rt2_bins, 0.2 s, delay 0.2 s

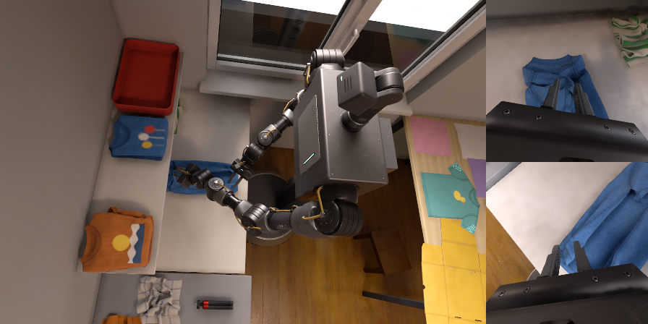R 312 11 69, 40 55 -74, 81 -58 0, 26. L 587 -17 83, 61 -31 -73, -46 -89 0, 26. Base. Camera 443 387 1434, -12 -34 -93, -99 -4 14

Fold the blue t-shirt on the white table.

0 128 128 128 128 128 128 195 128 128 128 128 128 128 194 128 128 128
